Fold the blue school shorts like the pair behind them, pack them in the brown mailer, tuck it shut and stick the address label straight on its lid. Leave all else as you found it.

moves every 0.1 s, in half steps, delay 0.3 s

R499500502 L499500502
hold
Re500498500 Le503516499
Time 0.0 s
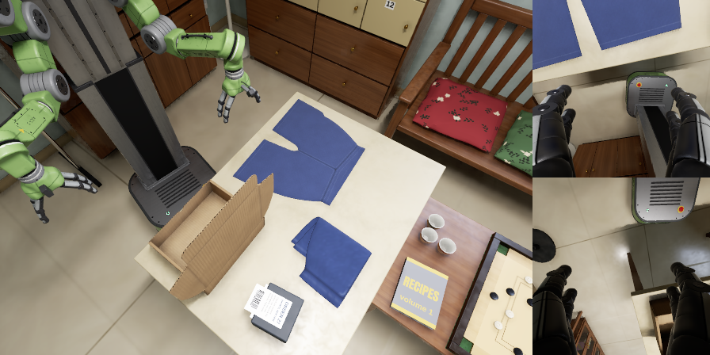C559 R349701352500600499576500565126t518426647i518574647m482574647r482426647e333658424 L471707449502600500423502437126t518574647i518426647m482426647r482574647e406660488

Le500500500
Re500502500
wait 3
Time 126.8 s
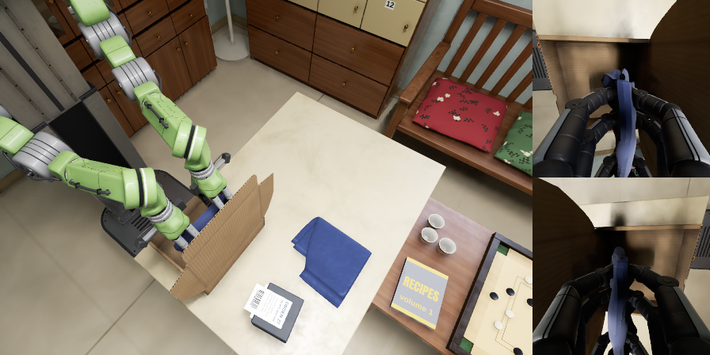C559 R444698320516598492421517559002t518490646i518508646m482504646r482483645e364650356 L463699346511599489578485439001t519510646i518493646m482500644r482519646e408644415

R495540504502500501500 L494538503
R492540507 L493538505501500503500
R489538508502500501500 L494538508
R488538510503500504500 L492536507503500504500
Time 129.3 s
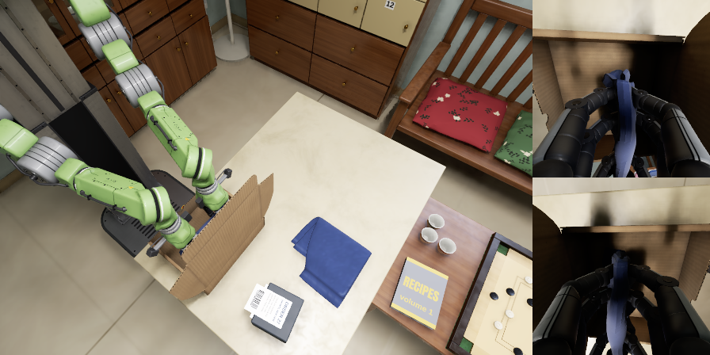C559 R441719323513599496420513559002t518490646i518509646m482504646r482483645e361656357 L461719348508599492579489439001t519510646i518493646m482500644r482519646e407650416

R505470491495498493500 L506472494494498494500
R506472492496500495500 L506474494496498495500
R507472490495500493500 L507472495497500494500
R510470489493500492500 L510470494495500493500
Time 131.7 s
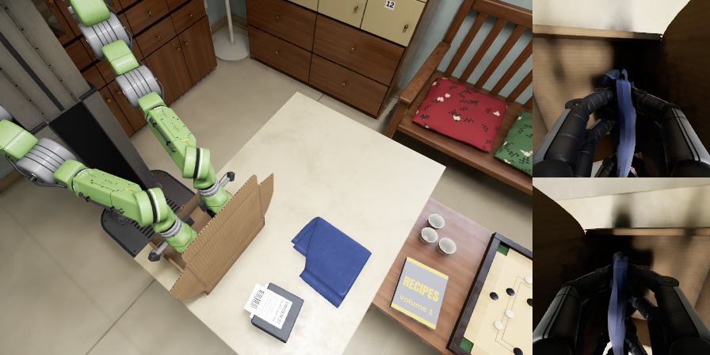C559 R445719318523597488422525557002t518490646i518508646m482503646r482483645e360657357 L465720344517597483577477441001t519510646i518493646m482500644r482519646e406652417

R481518515505500507500 L481516515505500507500
R480516517505500507500 L481516515505498507500
R480518517505498507500 L480516517505498507500
R480516517505498507500 L480516517505500507500
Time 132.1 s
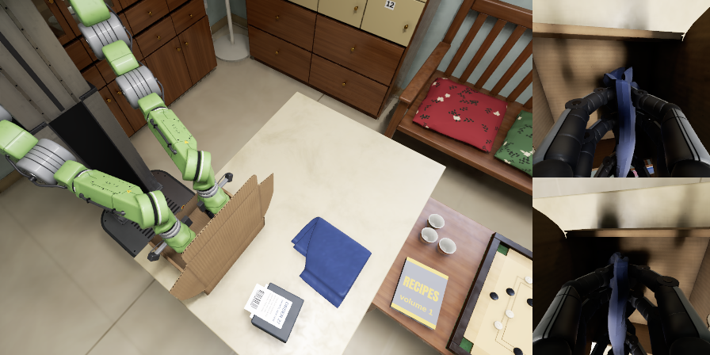C559 R442724321518598492421519558002t518490646i518508646m482503646r482483645e359658357 L462724347512598487578483440001t519510646i518493646m482500644r482519646e406652417

R481514515505500507500 L481514515505500507500
R483510511504500505500 L485510512504500505500
R489506508503500504500 L488506510503500504500
hold
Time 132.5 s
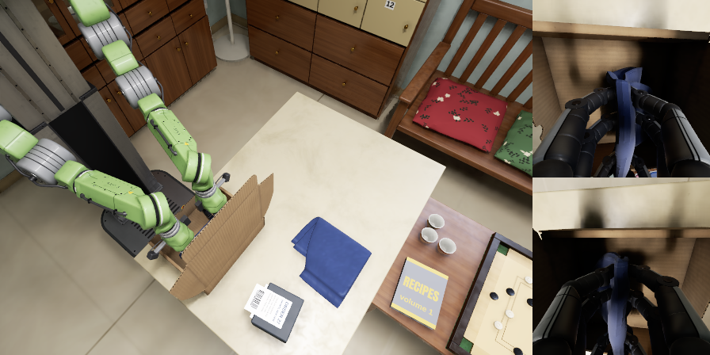C559 R438728324513599496420513558002t518490646i518508646m482504646r482483645e359659358 L458728350507599491579489440001t519510646i518493646m482500644r482519646e406653418

R497498501502500501500
hold
hold
hold
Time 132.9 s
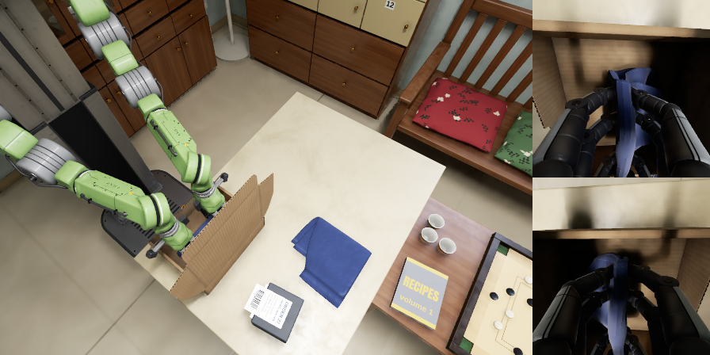C559 R435730326510599498420510559002t518490646i518508646m482504646r482483645e358659358 L455730352504600493579493439001t519510646i518493646m482500644r482519646e405653418

R494502506501500503500 L495502504502500501500
R491508509503500504500 L491506509504500505500
R487512511503500506500 L487512511505500507500
R483516511504500509500 L486516513507500508500
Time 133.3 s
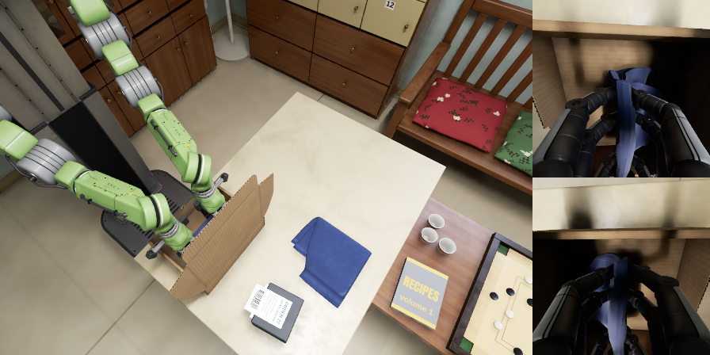C559 R435730325510599498420509559002t518490646i518508646m482504646r482483645e358659358 L455730352504600493579493439001t519510646i518493646m482500644r482519646e405653418

R482516513506500510500 L485518515509500509500
R484516514508500511500 L485518515509500509500
R485516512508500511500 L486516513508498511500t499470481
R485518510508498511500 L487516511508498511500
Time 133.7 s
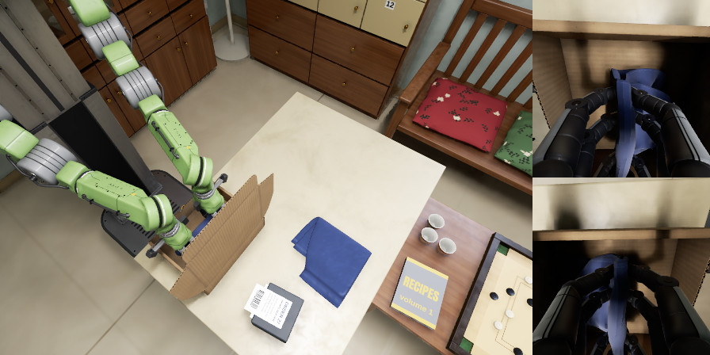C559 R432733328505600501420503559002t518490646i518508646m482504646r482483645e359659358 L453733354499600498579499439001t519510646i518493646m482500644r482519646e406653417

R489514508507498508500 L490514511507500508500
R490508506504500505500 L492510507504500505500
R494502503
R496500503502500501500
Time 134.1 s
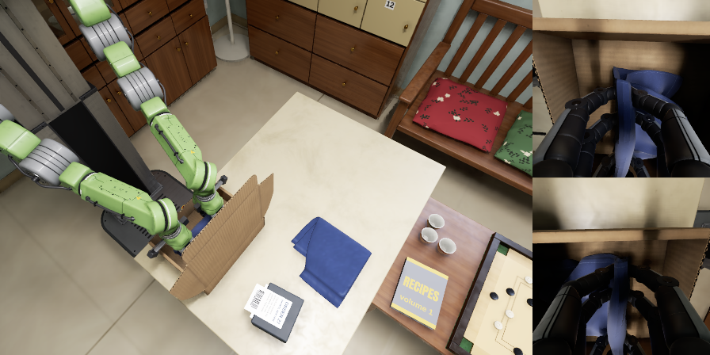C559 R430737330497600506419494559002t518491646i518509646m482504646r482483645e362657357 L450737356492600503579509439001t519509646i518492646m482500644r482519646e408652415

hold
R497498501
hold
hold
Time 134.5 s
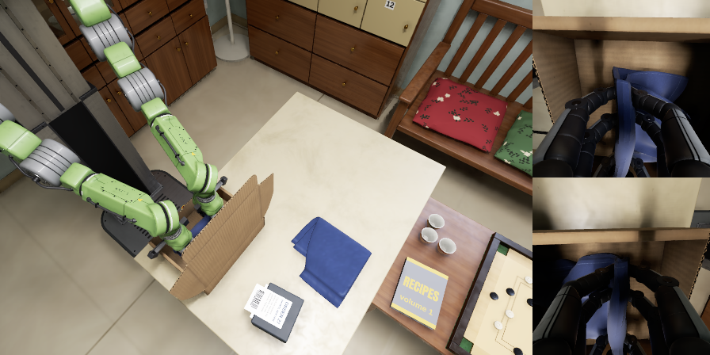C559 R429738331495600508420491559002t518491646i518509646m482504646r482483645e363657356 L449738357491599504579510439001t519509646i518492646m482500644r482519646e409651414

R496498503 L497498505501500503500
R493498505501500503500 L494498506
R488500505503500504500 L491500509503500504500
R486500506504500505500 L488500510503500506500
R486502506506500506500 L488500510503500506500
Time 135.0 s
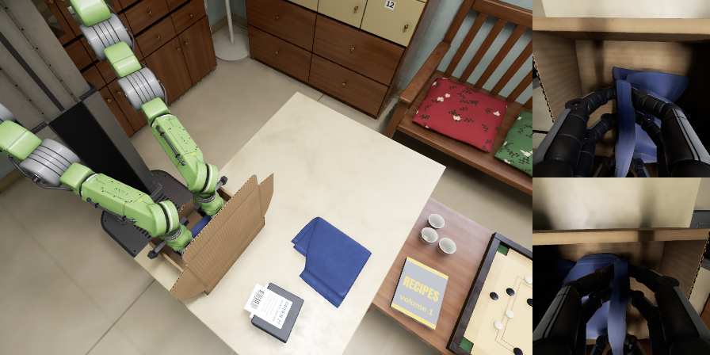C559 R429738331495600508420491559002t518491646i518509646m482504646r482483645e362657356 L449738357490599505579511439001t519509646i518492646m482500644r482519646e409651414

R486500504504500505500 L490498511503500506500
R487500502503500504500 L491498509
R489498503 L494498506503498504500
R492498502501500503500
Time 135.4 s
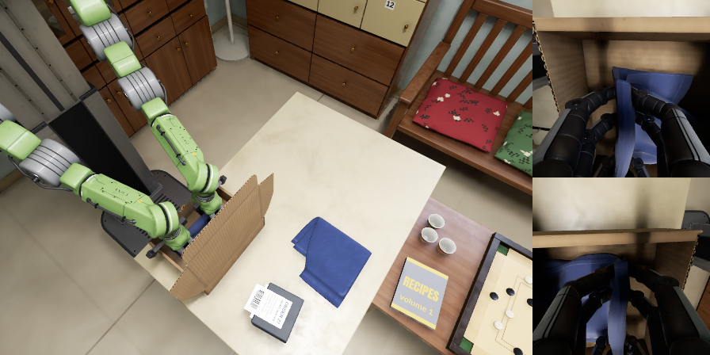C559 R426738332492599511420487559002t518491646i518509646m482504646r482484645e363657356 L447739359486599507578515439001t519509646i518492646m482500644r482519646e409651414

hold
hold
hold
R504496497t500527484i500464475m500465474r500535481 L502496505501502498500t499474484i500537473m500530477r500464479
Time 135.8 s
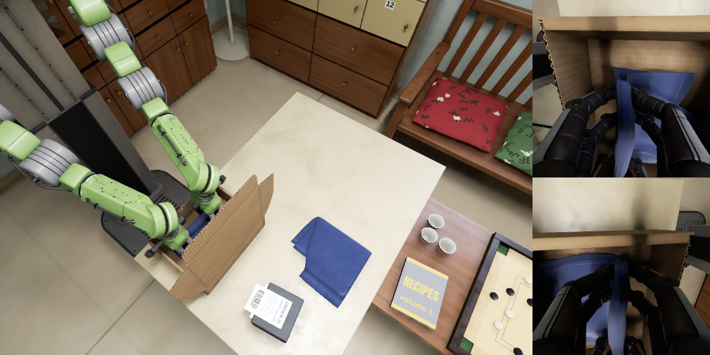C559 R425738333490599512420485559002t518491646i518509646m482504646r482484645e362657356 L446739359484598508578518440001t519509646i518492646m482500644r482519646e410650413

R509494496500502500500t500510493i500483489m500486489r500518492 L503494506t499490493i500517489m500510492r500480491
R509490496t500489499i500509499m500513499r500497500 L505492503t499511499i500490498m500483501r500501499
R507488495t500482501i500519501m500522500r500488502 L507490499t500518501i500480501m500474503r500509501
R506488494t500481502i500522502m500523501r500485503 L505488498t500519501i500477501m500474502r500512501
